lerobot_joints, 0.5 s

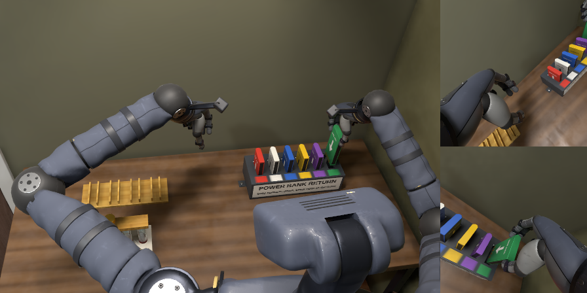R joints 69 21 -43 77 44 -86 20, 687 -134 188, 0 0 -100, 96 26 0, 48, tips 15 14 124, 24 77 125, 6 78 125, -10 43 56, -22 42 51. L joints 105 62 -86 110 83 -72 50, 543 234 262, -3 -19 -98, -100 6 2, 39, tips 15 -20 124, 23 -74 125, 6 -74 125, -10 -40 66, -21 -39 60. Torso joints 680. Camera -240 132 1039, 70 5 -72, 11 -99 4
{"right_j1.pos": 69.3, "right_j2.pos": 21.3, "right_j3.pos": -42.5, "right_j4.pos": 77.3, "right_j5.pos": 44.4, "right_j6.pos": -86.4, "right_j7.pos": 20.0, "right_grip.pos": 50, "right_thumb_x.pos": 14.9, "right_thumb_y.pos": 13.7, "right_thumb_z.pos": 124.4, "right_index_x.pos": 24.0, "right_index_y.pos": 76.5, "right_index_z.pos": 125.3, "right_middle_x.pos": 5.8, "right_middle_y.pos": 77.8, "right_middle_z.pos": 125.3, "right_ring_x.pos": -10.1, "right_ring_y.pos": 42.9, "right_ring_z.pos": 56.2, "right_little_x.pos": -22.0, "right_little_y.pos": 42.2, "right_little_z.pos": 51.2, "left_j1.pos": 105.3, "left_j2.pos": 62.1, "left_j3.pos": -86.4, "left_j4.pos": 109.8, "left_j5.pos": 83.5, "left_j6.pos": -71.6, "left_j7.pos": 50.3, "left_grip.pos": 41, "left_thumb_x.pos": 14.7, "left_thumb_y.pos": -19.8, "left_thumb_z.pos": 123.9, "left_index_x.pos": 23.5, "left_index_y.pos": -73.8, "left_index_z.pos": 125.3, "left_middle_x.pos": 6.1, "left_middle_y.pos": -73.7, "left_middle_z.pos": 125.2, "left_ring_x.pos": -9.8, "left_ring_y.pos": -40.5, "left_ring_z.pos": 66.0, "left_little_x.pos": -21.4, "left_little_y.pos": -38.9, "left_little_z.pos": 59.7, "t1.pos": 679.6}

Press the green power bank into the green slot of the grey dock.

{"right_j1.pos": 68.6, "right_j2.pos": 20.7, "right_j3.pos": -43.3, "right_j4.pos": 76.2, "right_j5.pos": 43.8, "right_j6.pos": -85.8, "right_j7.pos": 19.7, "right_grip.pos": 35, "right_thumb_x.pos": 15.9, "right_thumb_y.pos": 31.9, "right_thumb_z.pos": 121.3, "right_index_x.pos": 22.0, "right_index_y.pos": 66.7, "right_index_z.pos": 124.2, "right_middle_x.pos": 6.6, "right_middle_y.pos": 70.0, "right_middle_z.pos": 123.4, "right_ring_x.pos": -10.6, "right_ring_y.pos": 42.3, "right_ring_z.pos": 56.8, "right_little_x.pos": -21.6, "right_little_y.pos": 42.2, "right_little_z.pos": 51.3, "left_j1.pos": 105.3, "left_j2.pos": 62.1, "left_j3.pos": -86.4, "left_j4.pos": 109.8, "left_j5.pos": 83.5, "left_j6.pos": -71.7, "left_j7.pos": 50.4, "left_grip.pos": 40, "left_thumb_x.pos": 14.8, "left_thumb_y.pos": -19.9, "left_thumb_z.pos": 123.9, "left_index_x.pos": 23.9, "left_index_y.pos": -74.0, "left_index_z.pos": 125.0, "left_middle_x.pos": 6.1, "left_middle_y.pos": -73.6, "left_middle_z.pos": 124.9, "left_ring_x.pos": -9.8, "left_ring_y.pos": -40.5, "left_ring_z.pos": 66.1, "left_little_x.pos": -21.6, "left_little_y.pos": -38.8, "left_little_z.pos": 59.4, "t1.pos": 679.6}
